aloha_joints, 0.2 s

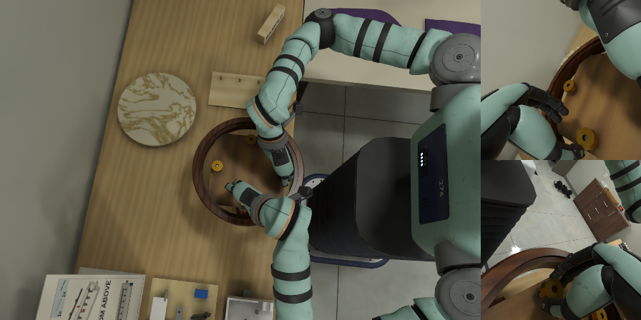R joints 70 38 -50 103 130 -95 -15, 394 -10 1005, 0 0 -100, -44 90 0, 21, tips 12 21 104, 21 55 106, 5 55 105. L joints 66 47 -45 119 87 -101 77, 471 69 1034, 0 -1 -100, -87 50 0, 39, tips 12 -13 104, 20 -65 106, 6 -65 105. Torso joints 265. Base. Camera 484 191 1841, 1 -25 -97, -99 -11 2
[1.159, 0.825, -0.786, 2.079, 1.518, -1.757, 1.344, 0.49, 0.012, -0.013, 0.104, 0.020, -0.065, 0.106, 0.006, -0.065, 0.105, 1.217, 0.664, -0.876, 1.797, 2.262, -1.659, -0.255, 0.26, 0.012, 0.021, 0.104, 0.021, 0.055, 0.106, 0.005, 0.055, 0.105, 0.265, 0.000, 0.000, 0.000]

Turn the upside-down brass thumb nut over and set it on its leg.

[1.142, 0.819, -0.798, 2.080, 1.486, -1.750, 1.335, 0.50, 0.012, -0.013, 0.104, 0.020, -0.065, 0.106, 0.006, -0.065, 0.105, 1.217, 0.665, -0.874, 1.799, 2.262, -1.658, -0.255, 0.08, 0.014, 0.035, 0.101, 0.019, 0.047, 0.104, 0.005, 0.050, 0.103, 0.265, 0.000, 0.000, 0.000]
